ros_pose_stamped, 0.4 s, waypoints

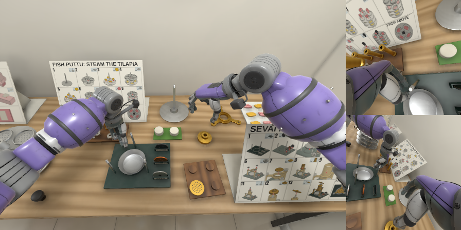R 451 -102 234, 0 0 -100, 65 76 0, 60, tips 15 10 124, 24 85 125, 7 85 125, -10 40 66. L 436 197 71, -53 -21 -82, -69 -46 56, 13, tips 15 -33 124, 24 -61 126, 7 -60 125, -10 -41 66. Base. Head 0 48. Camera 98 0 621, 67 0 -74, 0 -100 0
right_pose: {position: {x: 0.4507, y: -0.1023, z: 0.2339}, orientation: {x: 0.343, y: 0.939, z: 0.001, w: 0.001}}
right_gripper: {position: 0.0600}
right_thumb: {thumb_x: 0.0150, thumb_y: 0.0097, thumb_z: 0.1244}
right_index: {index_x: 0.0238, index_y: 0.0847, index_z: 0.1255}
right_middle: {middle_x: 0.0065, middle_y: 0.0847, middle_z: 0.1254}
right_ring: {ring_x: -0.0100, ring_y: 0.0400, ring_z: 0.0660}
left_pose: {position: {x: 0.4356, y: 0.1975, z: 0.0710}, orientation: {x: 0.833, y: -0.466, z: -0.190, w: 0.230}}
left_gripper: {position: 0.0125}
left_thumb: {thumb_x: 0.0155, thumb_y: -0.0330, thumb_z: 0.1245}
left_index: {index_x: 0.0236, index_y: -0.0605, index_z: 0.1258}
left_middle: {middle_x: 0.0065, middle_y: -0.0604, middle_z: 0.1255}
left_ring: {ring_x: -0.0096, ring_y: -0.0407, ring_z: 0.0664}
base: {forward: 0.0000, left: 0.0000, turn_left: 0.000}
head: {pan: -0.001, tilt: 0.838}

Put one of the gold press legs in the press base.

right_pose: {position: {x: 0.4506, y: -0.1024, z: 0.2338}, orientation: {x: 0.343, y: 0.939, z: 0.001, w: 0.001}}
right_gripper: {position: 0.0595}
right_index: {index_x: 0.0239, index_y: 0.0848, index_z: 0.1255}
right_ring: {ring_x: -0.0100, ring_y: 0.0403, ring_z: 0.0657}
left_pose: {position: {x: 0.4460, y: 0.2029, z: 0.1476}, orientation: {x: 0.828, y: -0.486, z: -0.179, w: 0.215}}
left_gripper: {position: 0.0138}
left_thumb: {thumb_x: 0.0155, thumb_y: -0.0321, thumb_z: 0.1245}
left_index: {index_x: 0.0236, index_y: -0.0616, index_z: 0.1258}
left_middle: {middle_x: 0.0065, middle_y: -0.0619, middle_z: 0.1254}
left_ring: {ring_x: -0.0096, ring_y: -0.0407, ring_z: 0.0665}
head: {pan: -0.001, tilt: 0.837}
